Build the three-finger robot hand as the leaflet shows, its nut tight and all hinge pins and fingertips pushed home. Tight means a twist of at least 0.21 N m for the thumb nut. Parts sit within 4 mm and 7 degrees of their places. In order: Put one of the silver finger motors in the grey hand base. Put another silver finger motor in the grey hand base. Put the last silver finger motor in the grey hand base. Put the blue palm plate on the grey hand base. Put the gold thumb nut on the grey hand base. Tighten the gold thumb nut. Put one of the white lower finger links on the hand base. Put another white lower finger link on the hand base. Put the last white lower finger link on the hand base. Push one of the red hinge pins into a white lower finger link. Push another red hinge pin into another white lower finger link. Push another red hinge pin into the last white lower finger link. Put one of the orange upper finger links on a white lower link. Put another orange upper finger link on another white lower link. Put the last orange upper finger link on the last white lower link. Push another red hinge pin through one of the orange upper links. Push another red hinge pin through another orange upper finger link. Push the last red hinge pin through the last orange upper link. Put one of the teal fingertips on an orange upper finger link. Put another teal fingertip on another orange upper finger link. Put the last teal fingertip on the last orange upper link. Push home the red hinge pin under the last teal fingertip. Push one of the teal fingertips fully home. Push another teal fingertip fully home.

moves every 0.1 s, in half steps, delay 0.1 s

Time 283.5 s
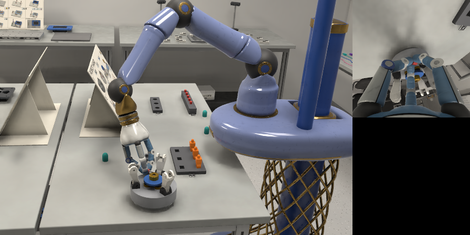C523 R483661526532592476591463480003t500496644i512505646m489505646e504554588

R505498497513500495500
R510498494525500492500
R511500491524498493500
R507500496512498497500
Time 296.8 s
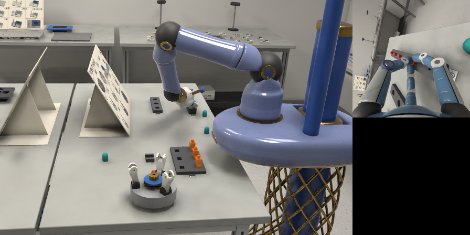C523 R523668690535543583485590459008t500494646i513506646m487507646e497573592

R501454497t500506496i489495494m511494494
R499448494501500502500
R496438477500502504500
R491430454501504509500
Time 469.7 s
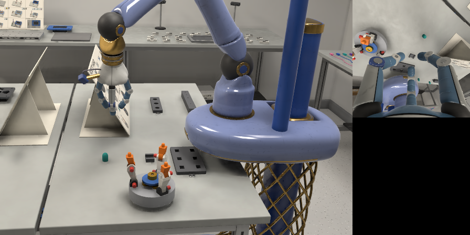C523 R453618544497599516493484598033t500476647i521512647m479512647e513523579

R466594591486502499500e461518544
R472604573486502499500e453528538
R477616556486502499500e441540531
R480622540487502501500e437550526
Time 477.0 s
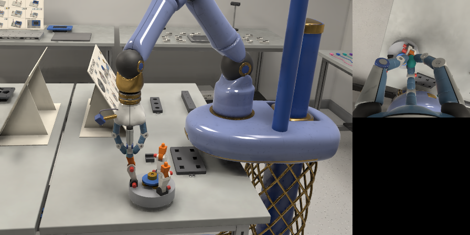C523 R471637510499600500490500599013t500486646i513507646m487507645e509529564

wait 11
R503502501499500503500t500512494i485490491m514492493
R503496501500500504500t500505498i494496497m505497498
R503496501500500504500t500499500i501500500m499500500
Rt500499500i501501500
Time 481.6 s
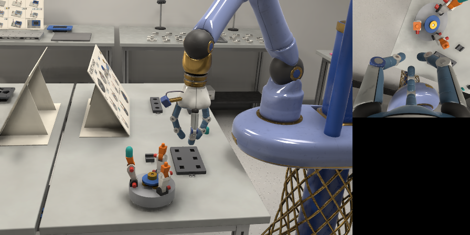C523 R519621503497600500490500599030t500477647i520512646m480511646e563523561

B450515500
B455513500
B462511500
B471508500
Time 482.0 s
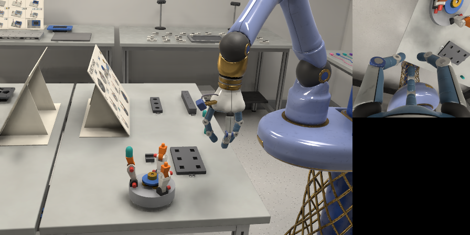C523 R538621500497600500490500599030t500477647i520512646m480511646e582523558

B480506500
B488503500
hold
hold
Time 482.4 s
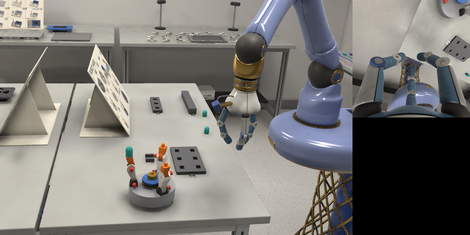C523 R544621499497600500490500599030t500477647i520512646m480511646e588523557

hold
hold
hold
hold
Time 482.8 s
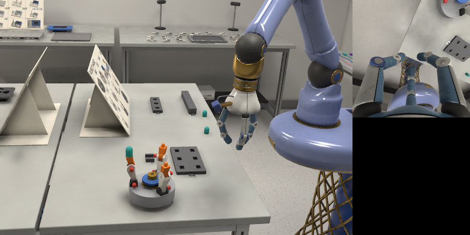C523 R544621499497600500490500599030t500477647i520512646m480511646e588523557

R499500517500494500500t500498500i502501500m499501500
R497500537500486500500
R496498563500478500500
R496498582502472499500
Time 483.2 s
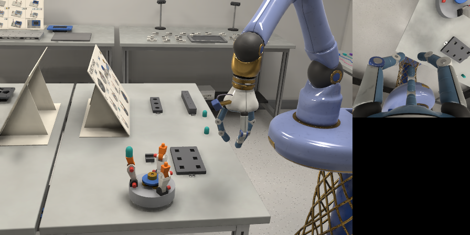C523 R543621506497600499481500598033t500475647i521513646m479512646e590521561

R493500602502464499500
R492502619502458499500
R492504631502454499500
R493506632502452499500
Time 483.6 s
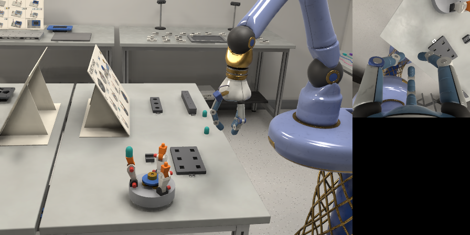C523 R541621530497600499453500588033t500475647i521513646m479512646e598516572

R492506631502452499500
R492508631502454499500
R492510631503454498500
R490512632503452498500
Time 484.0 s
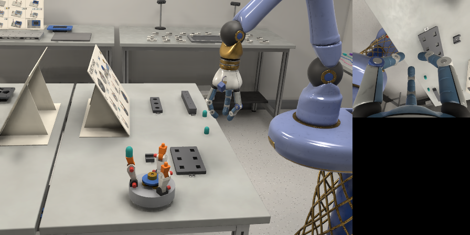C523 R539623556498600498427500568033t500475647i521513646m479512646e604514579

R490516632502452499500
R494520634502452499500
R493526632502452499500e485508544
R491532629502452499500
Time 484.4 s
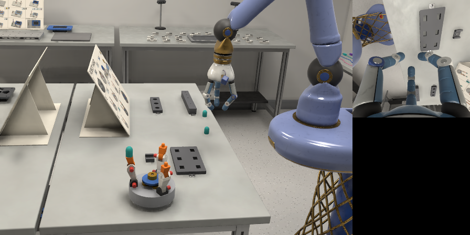C523 R538627583500600498408500539033t500475647i521513646m479512646e603515586

R492538626503452501500
R496544626503452501500
R496556621503452501500
R493566616503454501500
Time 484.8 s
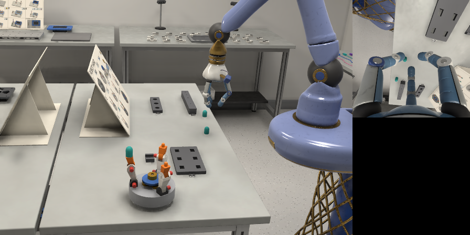C523 R537637609500600498400500506033t500475647i521513646m479512646e597519599

R491578601503458501500
R494588583503464501500
R495588554503474501500
R497580530503484501500e460548545
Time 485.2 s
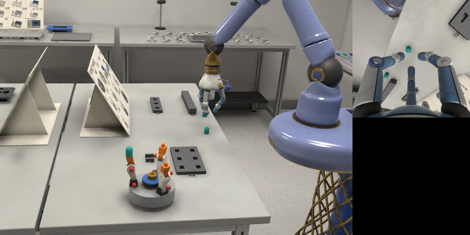C523 R536654626501600498402501480033t500475647i521513646m479512646e587529614

R497560511
R498542504
R497522499
hold
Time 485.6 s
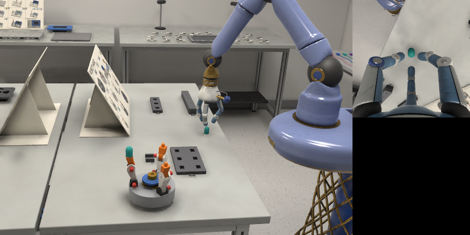C523 R536663628501600499403500477033t500475647i521513646m479512646e582535618

R502502499
hold
hold
hold
R502518499
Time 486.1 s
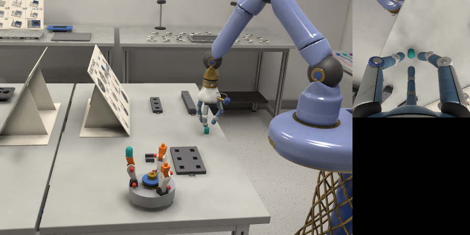C523 R536664627501600499403500477033t500475647i521513646m479512646e582535618

R502534499
R502538499
R500530500
R500520500
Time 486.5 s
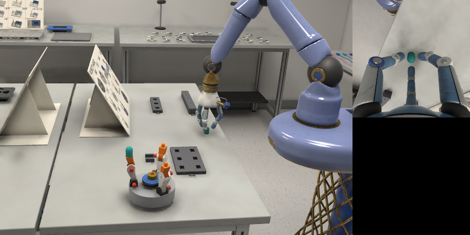C523 R536670627501600499403500478033t500475647i521513646m479512646e578539619

R500510500
hold
R502500499
hold
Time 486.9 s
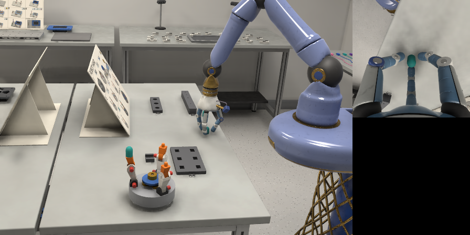C523 R536672627501600499403500478033t500475647i521513646m479512646e577540620

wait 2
Rt500505500i496497500m504497500
Rt500511500i491494500m509495500
Rt500512500i490494500m510494500
Rt500502499i496498499m503498499
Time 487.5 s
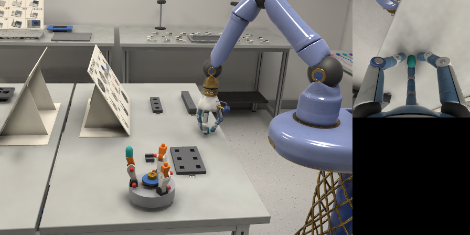C523 R536672627501600499403500477021t500482647i517509647m484509647e577540620

Rt500507497i490495495m509494495
Rt500513493i483491490m516491490
Rt500516492i481489488m520490488
hold
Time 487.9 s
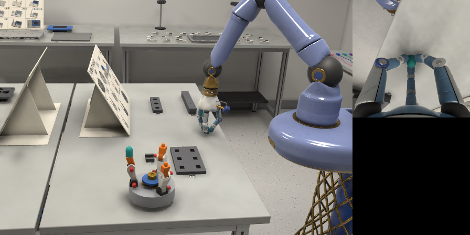C523 R536672627501600499403500477014t500486646i513508646m486507646e577540620

R500488500
R499470498
R496450489t500513493
R493432474499498498500
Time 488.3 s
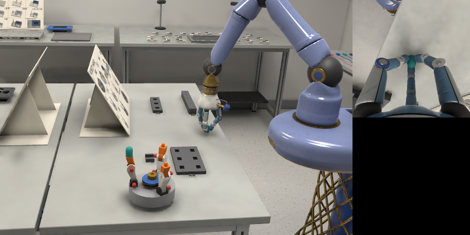C523 R536668627500600499403500478014t500486646i513508646m487507646e580536618

R486420453
R477416430500498500500
R470420411500496500500
R467426398
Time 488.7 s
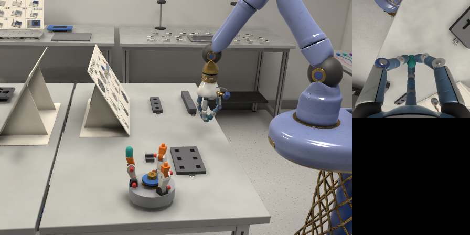C523 R533652616500600500403500476014t500486646i513508646m487507646e586527607

R467436391499496498500
R468444384499496498500
R468452384497496499500
R467456382497496499500
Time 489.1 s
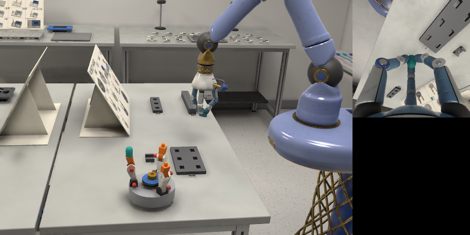C523 R526639592501600500404501473014t500486646i513508646m487507646e587522595

R463462384500496500500
R462462383500496500500e478506467
R462466383498496501500
R462474383498496501500
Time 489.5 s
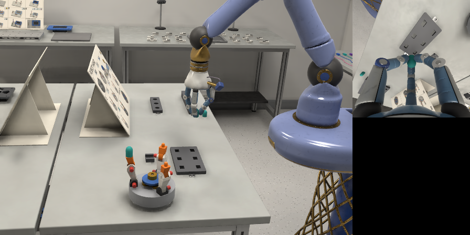C523 R519630568501600500404501471014t500486646i513508646m487507646e583523587

R464480377498496501500
R465482376498496501500
R466482378498496501500
R465482379498496501500
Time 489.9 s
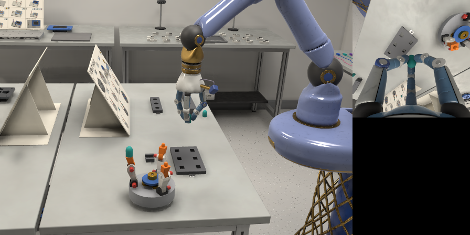C523 R511626542501600500405501468014t500486645i513507646m487508646e575529577

R463486380498496501500
R466492381500496500500
R468500381500496500500
R469506383
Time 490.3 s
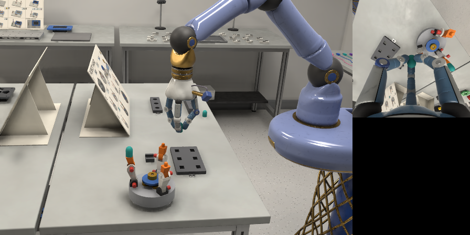C523 R504623517502600500406502465014t500486645i513507646m487508646e565540563

R471514396499498503500
R475524419
R483530448
R489534474
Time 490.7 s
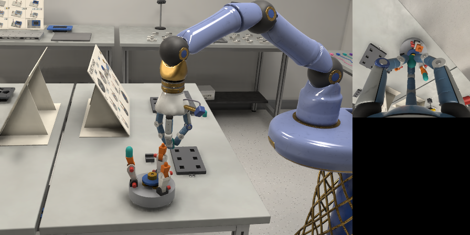C523 R499627497502600500407502464013t500486645i513507646m487508646e560553550

R493526492
R496516500
R498506501498498501500
R498502501
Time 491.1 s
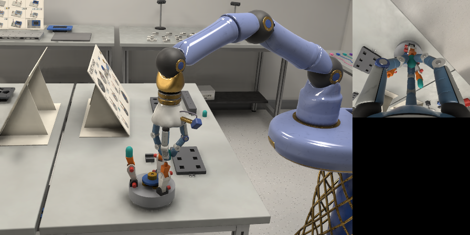C523 R497632495501600500407501464013t500486645i513507646m487507646e559555549

hold
hold
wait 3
R500508500
R500516500
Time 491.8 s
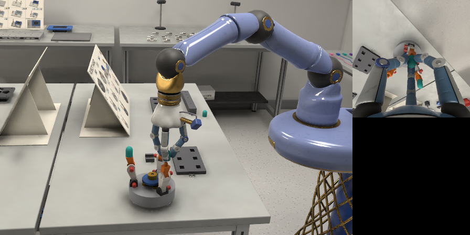C523 R497632495501600499407501463013t500486645i513507646m487507646e559555549

R498520501
R498518501
R498516501e492510507
R498518501
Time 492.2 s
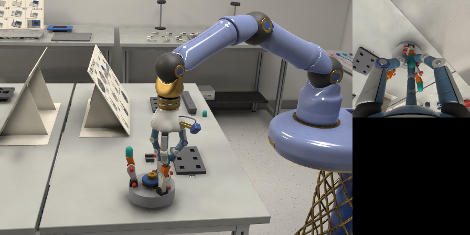C523 R497635495501600499407501463013t500486645i513507646m487507645e558557549

R498516504
R498514501500500500500
hold
hold
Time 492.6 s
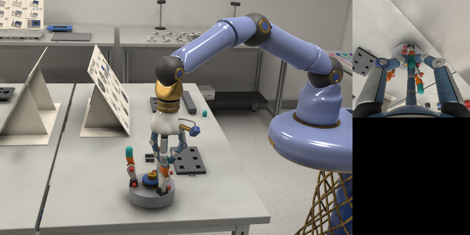C523 R497637495501600499407500464013t500486645i513507646m487507645e557558549

hold
R499502503498500497500t500507497i490495495m510495495
R499496503495500496500t500501500i499500500m501500500
R498494501t500499500i501500500m499500500
Rt500498500i501501500m499501500
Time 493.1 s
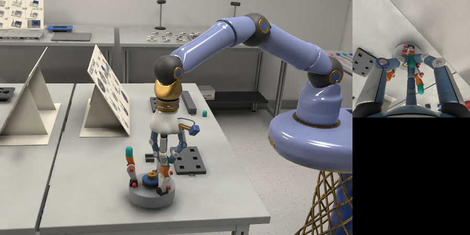C523 R496636496502600497407501464016t500485646i515508646m486508646e557558551

Rt500498499i501501499m499501499
Rt500498499i502501499m498501499
Rt500497500i503502500m497502500
Rt500497500
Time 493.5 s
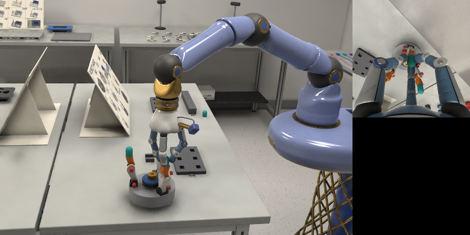C523 R496636495502600497407501464020t500482645i516509645m484509645e557558550

Rt500496501i502502501m497501501
R503500501i502501501m498501501
Rm498501501
Rt500498500i501501500
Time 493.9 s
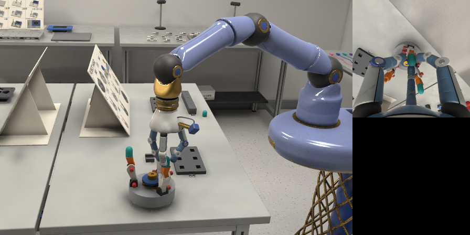C523 R497636495502600497407501464027t500478646i519511646m481511646e557557551

Rt500499500
hold
R500488500
R500472500
R500454500
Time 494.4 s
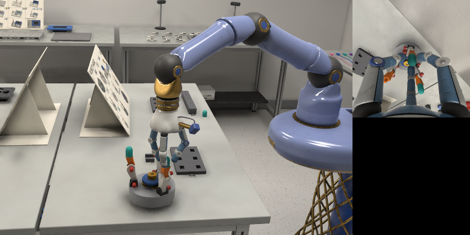C523 R497634495502600497407501464029t500477646i519511646m481511647e557556551

R499444498
R500446500
R498456501
R499472503
